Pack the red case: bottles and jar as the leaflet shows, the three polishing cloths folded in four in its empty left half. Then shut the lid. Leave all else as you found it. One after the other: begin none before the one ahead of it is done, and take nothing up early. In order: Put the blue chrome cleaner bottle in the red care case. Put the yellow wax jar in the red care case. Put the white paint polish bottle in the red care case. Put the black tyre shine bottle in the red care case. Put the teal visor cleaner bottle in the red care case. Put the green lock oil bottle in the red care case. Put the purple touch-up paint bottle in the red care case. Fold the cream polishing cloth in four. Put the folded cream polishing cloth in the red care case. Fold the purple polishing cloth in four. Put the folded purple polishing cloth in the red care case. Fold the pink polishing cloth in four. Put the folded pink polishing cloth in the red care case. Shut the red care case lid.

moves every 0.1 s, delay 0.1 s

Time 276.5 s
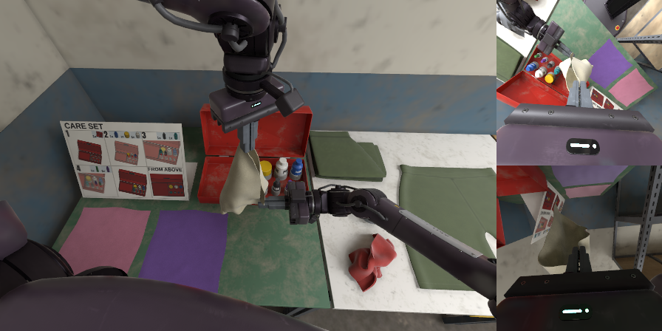C551 R507634325400509504496500400002e605591256 L500578325500600500416500446002e429491297 E517552

R505499500500500496500 L497502500499498498500
R506500500500500496500 L496502501499497498500
R508501501500500494500 L495503501499496498500
R510501501500500493500 L495504501499495497500
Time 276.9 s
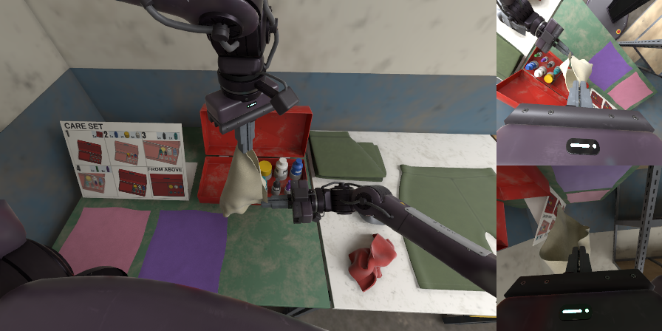C551 R509635326401515504496500400002e607589256 L498579325503600498418501442002e427493298 E517552

R512500502500499492500 L495504502498494496500
R512499501500499492500 L494505502498494496500e487514509
R513499502500500491500 L493506502498493496500e485517510
R514500503500500490500 L493507503498493496500e485517509
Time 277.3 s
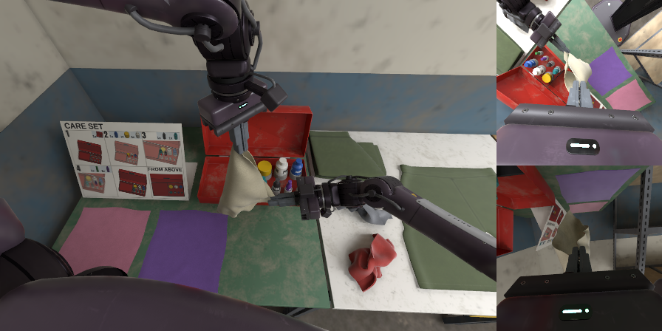C551 R515635327404527503497500400002e609584257 L496581327509600496424504435002e421497300 E517552

R515499502500500490500 L492508503497492495500e486515506
R516498502500500490500 L493509504497492495500e485514504
R517497503499500489500 L493510503498492495500
R516497503499500488500 L494511503498491495500
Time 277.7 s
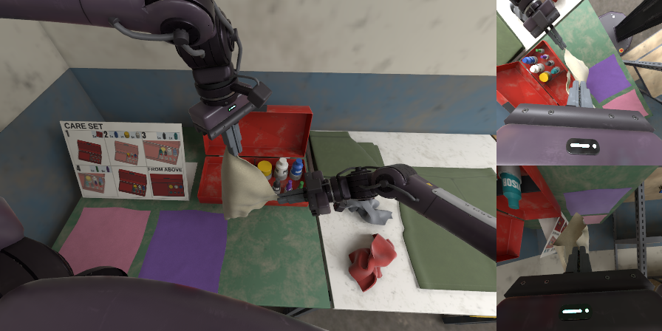C551 R522635328409541503496500400002e613578257 L493585329516598493433506426002e414504302 E517552

R516496503500499488500 L494512504497490495500
R517495503500499488500 L494512504497490494500
R517495503499500487500 L495512504497491494500
R516495503499500487500 L495514504497491494500e486524505
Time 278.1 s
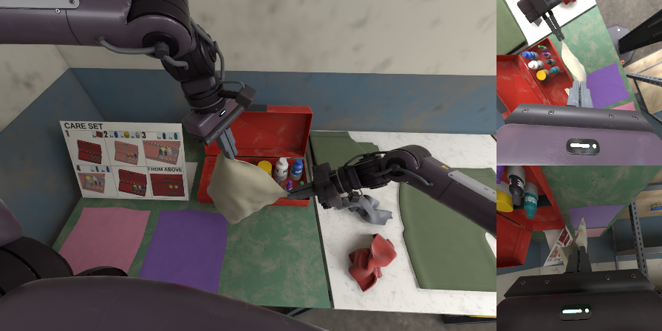C551 R529633330418557503497500400002e614571259 L491591331526596492445507417002e406511302 E517552

R515493503500500487500 L495514504497490495500e486524504
R515493503500500488500 L496515504497490495500
R515493503500500488500 L498515504498491494500
R515492503499500487500 L498515503498491494500
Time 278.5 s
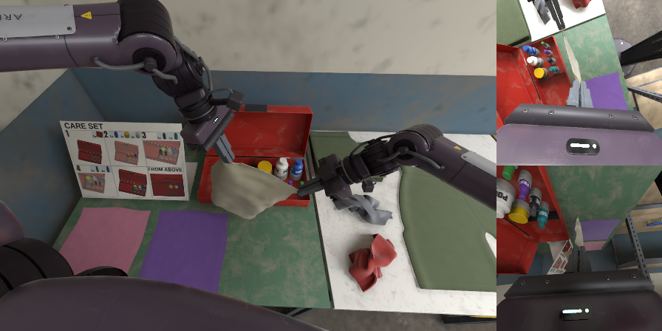C551 R536631332431572502497500400002e615564262 L489598333535593491458507409002e400520303 E517552

R513492503499500487500 L498515503497491495500e491521501
R512492503500500488500 L499515504497491495500
R512492503500500489500 L500515504497491495500
R511492503499500489500 L501514503498491495500
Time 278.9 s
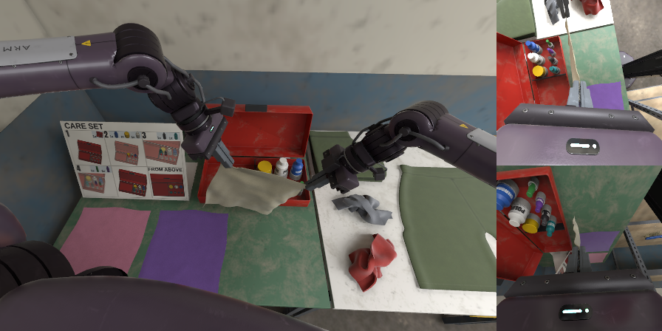C551 R542627334445583502497500400002e614557265 L489605336544590493471506404002e395529302 E517552

R511492502499500489500 L501513503498491496500
R510492502500499490500 L501513503498492496500
R508492501500499490500e491483511 L501512503498493496500
R508493502500500491500e492482510 L501511503498493496500
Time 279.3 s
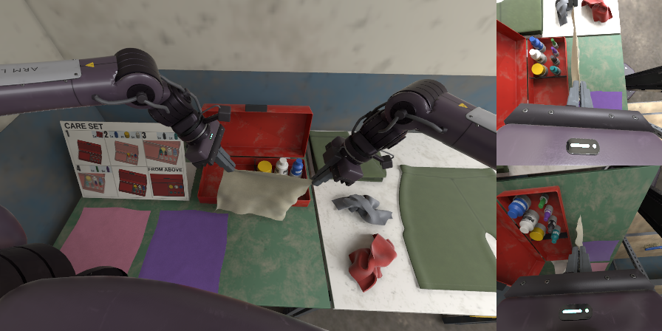C551 R546624336458591501497500400002e611551269 L489611337551586495484504401002e392534301 E517552

R507493502500500492500e491484509 L501510502498494497500
R507493501500500492500e492486508 L501510502498495498500
R507494500500500493500e492486507 L501508501499495498500e500509501
R506496500500500495500e492487506 L501506501499496498500e500509501
